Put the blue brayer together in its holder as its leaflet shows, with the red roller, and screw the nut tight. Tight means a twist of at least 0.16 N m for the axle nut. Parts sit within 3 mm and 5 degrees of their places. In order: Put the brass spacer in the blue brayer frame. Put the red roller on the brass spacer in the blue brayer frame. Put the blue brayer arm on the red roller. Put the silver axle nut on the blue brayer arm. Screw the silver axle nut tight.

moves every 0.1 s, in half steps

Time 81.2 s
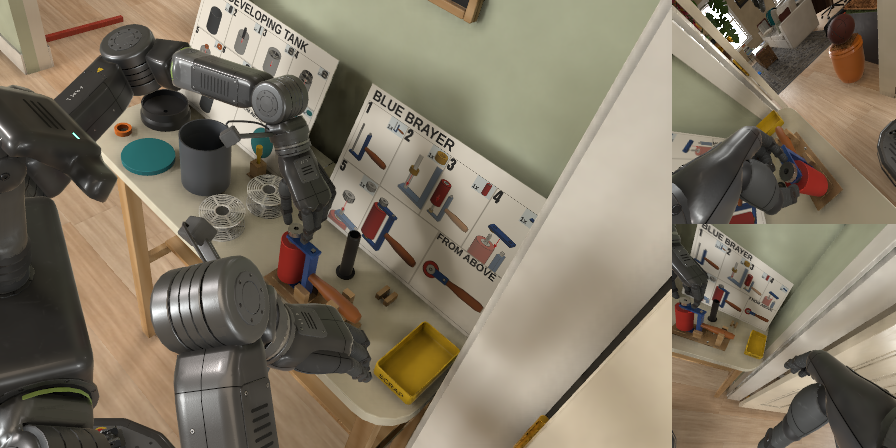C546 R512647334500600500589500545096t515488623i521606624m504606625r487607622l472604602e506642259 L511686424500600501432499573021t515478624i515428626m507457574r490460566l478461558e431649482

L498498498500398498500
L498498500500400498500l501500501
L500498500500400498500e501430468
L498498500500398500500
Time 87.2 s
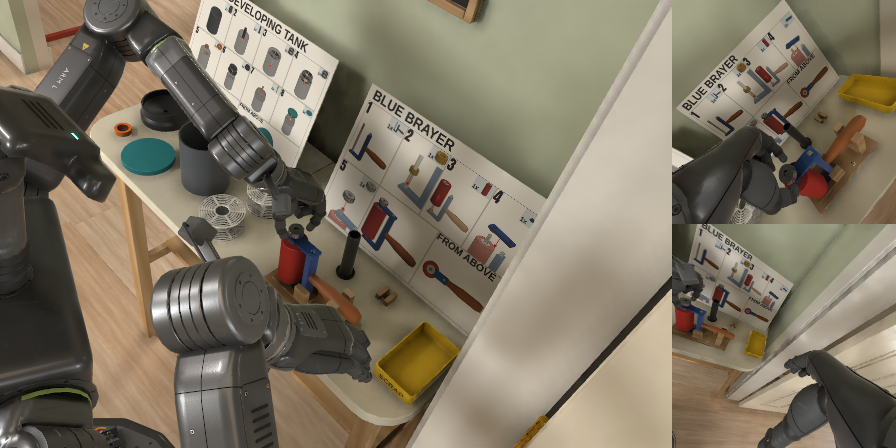C546 R512647334500600500589500545096t515488623i521606624m504606625r487607622l472604602e506641259 L511686424500600499418500443021t515478624i515428625m506456574r490460566l479461560e436623466

L498498500502376502500e576460399
L498498500500374502500t500496500i500503500
L498498500500374502500t500495500i500504500
L496498500500388502500t500495500e559506429
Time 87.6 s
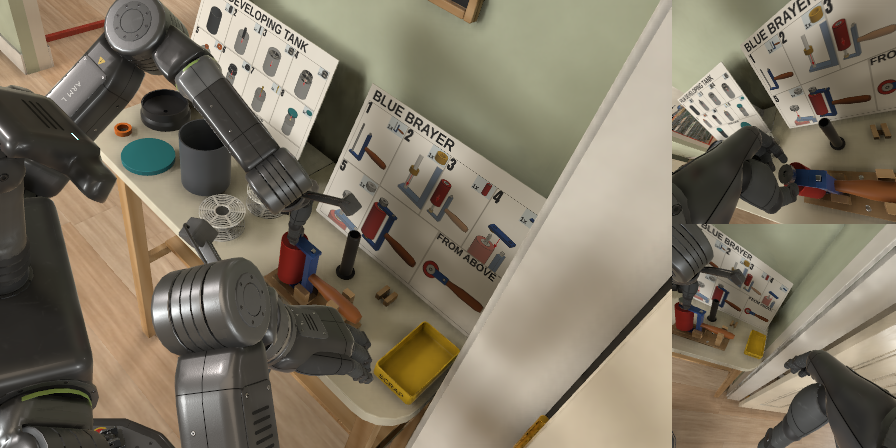C546 R513647334500600500589500545096t515488623i521606624m504606625r487607622l472604602e506641259 L512686424501600500486500401017t515475624i516430625m506456574r490460566l479461560e449619449

L496498500500432502500t500496500i500504500
L496498500t500496500
Lt500496500i500504500
L496500500500518500500t500501500i500504500
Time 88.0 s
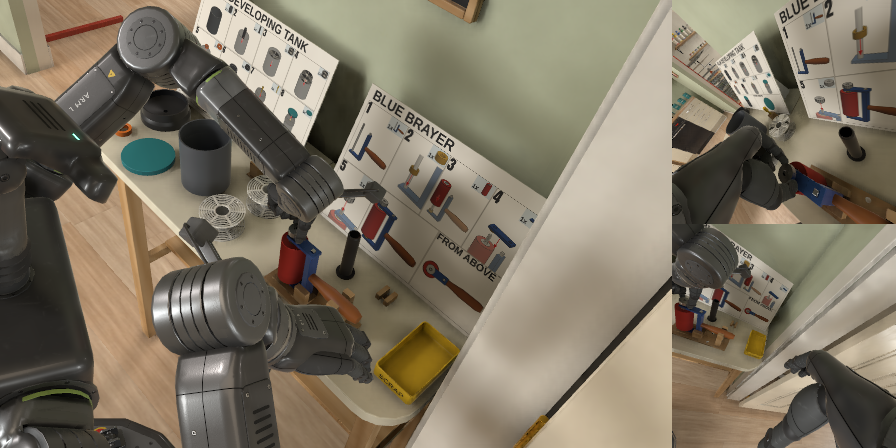C546 R513647334500600500589500545096t515488623i521606624m504606625r487607622l472604602e506641259 L511686424500600500516500401012t515472625i516434625m506456574r490460566l479461560e453619443

L498500500500558500500t500501500
L498498500498598500500t500493498i500505498r500500499l500500499e451494558
L496498500498616500500t501484496i502513496m500500497r500500497l501500498
L496498500500622500500t502476492i503520493l501500497
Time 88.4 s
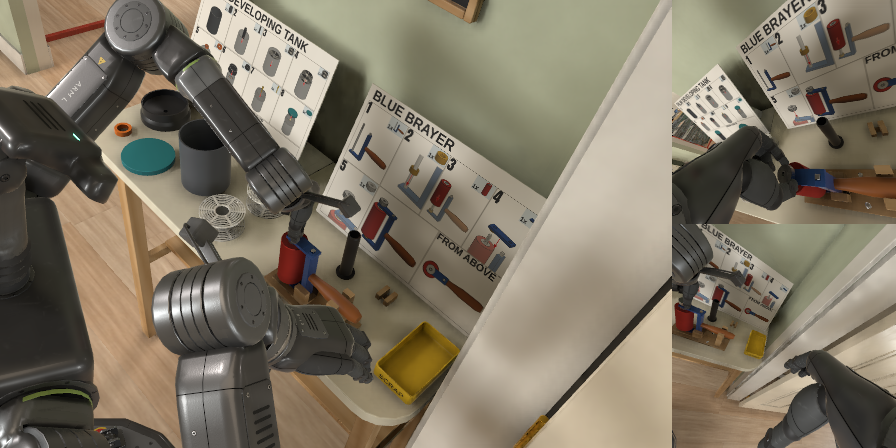C546 R513647334500600500589500545096t515488623i521606624m504606625r487607622l472604602e506641259 L512686424499600500464499407009t516470624i516436625m506456574r490460565l479461559e446619453

L496498502500622498500i503519493m500500497r500500497e430530591
L498498502500622498500i503519493m500500497r500500497l501500497
L496498502498624500500t500479493m500500497r500500497
L496498502500620500500i503520493m500500497r500500497l501499498e440568581
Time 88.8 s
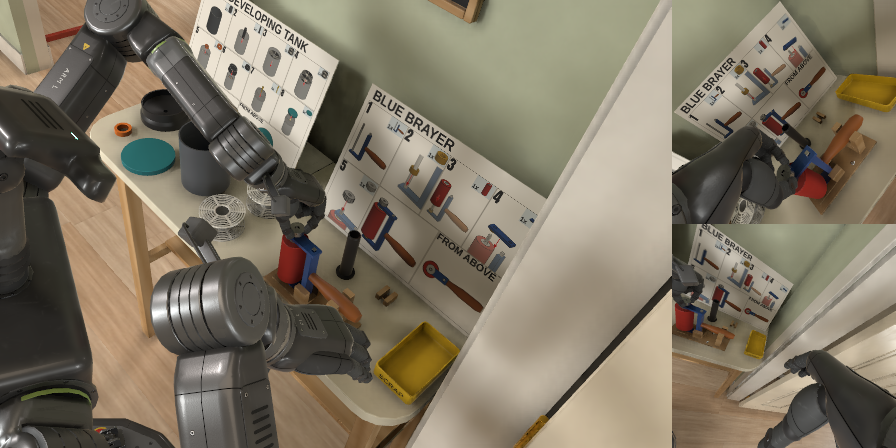C546 R512647334500600500589500545096t515488623i521606624m504606625r487607622l472604602e506641259 L512686423499600500407499463007t517468624i517437625m506456569r490460561l479461556e433627470

L496498504498610498500m500500497r500500497l500500498
L498498502498602498500
L498498502498600498500m500500497r500499497l500500498e492584542
L500500502498600500500e515588529
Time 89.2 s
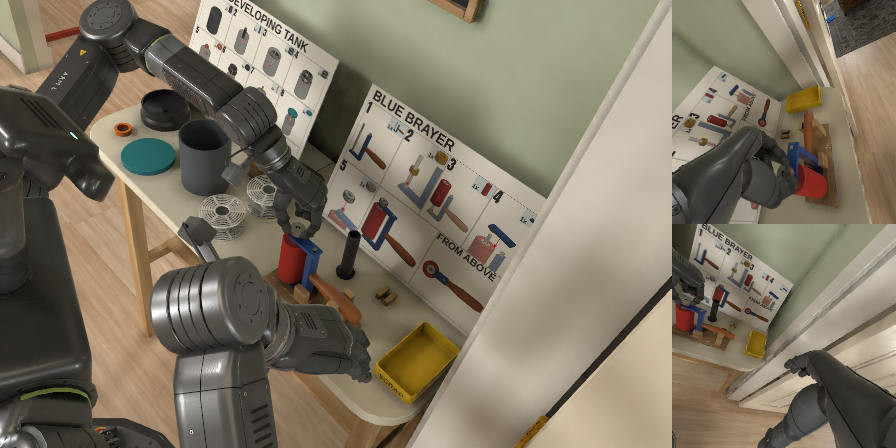C546 R512647334500600500589500545096t515488623i521606624m504606625r487607622l472604602e506641259 L511686423500600501405500532007t517469624i517438625m506456566r491460558l479461553e427640481

L500500504498602500500i501519493m500500497
L502500502498608500500m500499498r499499499l500499499
L502500502498612500500
L502500502498616500500
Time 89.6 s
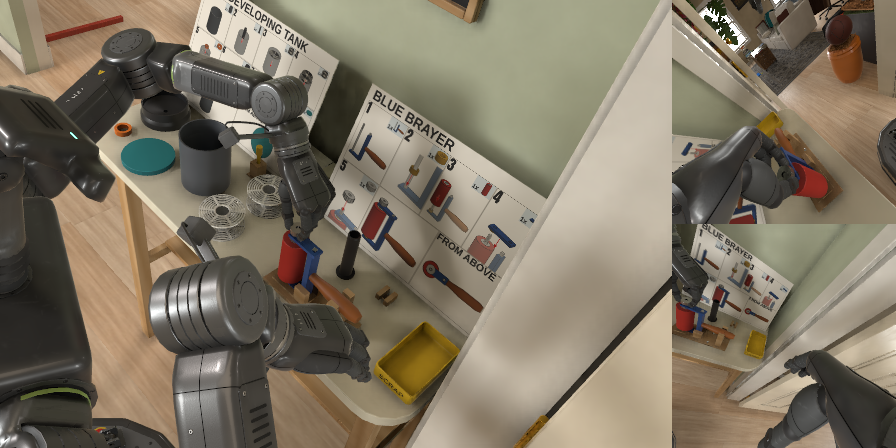C546 R512646334500600500589500545096t515488623i521606624m504606625r487607622l472604602e506642259 L510686423500600501449499586007t519469624i515438625m506455563r490459557l479460552e435653482

L502500502498620502500t497478492i503518493r500499499l500499499e590526452
L504500500500622502500
L504500498500612500500t497484495i502513496
L504500496498574500500t499495499i501504499l500500501
